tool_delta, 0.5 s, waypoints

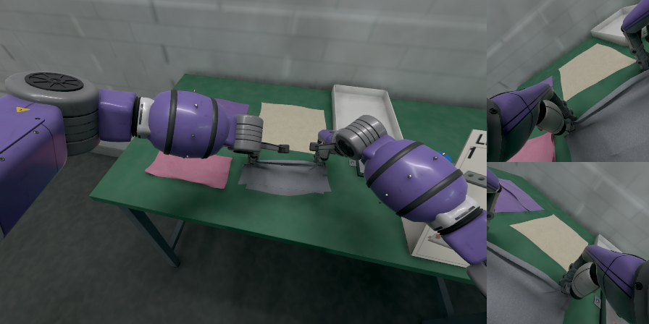R 224 495 423, 0 100 2, 9 -2 100, 0, tips 15 40 124, 23 46 124, 6 50 125, -10 43 56. L 28 494 428, 0 100 2, -9 2 -100, 0, tips 16 -40 125, 25 -51 126, 6 -48 124, -10 -42 56. Base. Head 12 50. Camera 539, 0 77 64, 100 0 0

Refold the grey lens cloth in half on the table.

R500497494500500499500t507543473i492481489m498479486r500500500 L499501494500499499501t506454471i492524488m498519487r500500500 B500500500
